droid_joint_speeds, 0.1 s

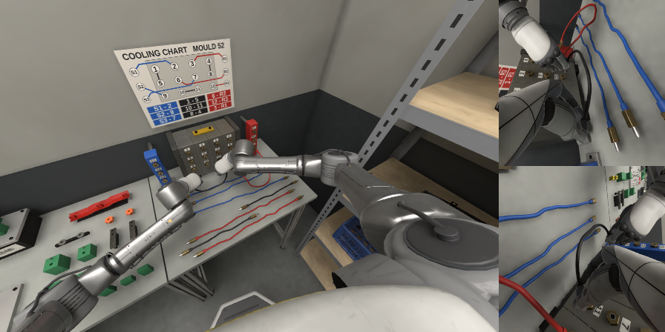R joints 50 38 -68 92 47 -41 -52, 728 -92 78, 69 -11 -71, -18 93 -32, 0, tips 18 40 122, 19 62 124, 7 49 69, -11 47 61. L joints 30 28 -55 98 1 -54 -1, 675 91 65, 55 32 -77, -50 87 0, 0, tips 18 -40 123, 19 -62 124, 7 -48 69, -11 -46 61. Torso joints 873. Base. Camera 133 -26 712, 65 -22 -73, -32 -95 0

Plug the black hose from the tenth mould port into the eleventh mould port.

[-0.22, 0.06, 0.14, 0.01, 0.00, 0.51, -0.13, 1.00, 0.000, 0.000, 0.000, 0.000, 0.000, 0.000, 0.000, 0.000, 0.000, 0.000, 0.000, 0.000, -0.01, 0.12, -0.01, -0.02, 0.07, 0.28, -0.11, 1.00, 0.000, 0.000, 0.000, 0.000, 0.000, 0.000, 0.000, 0.000, 0.000, 0.000, 0.000, 0.000, -0.001, 0.000, 0.000, 0.00]
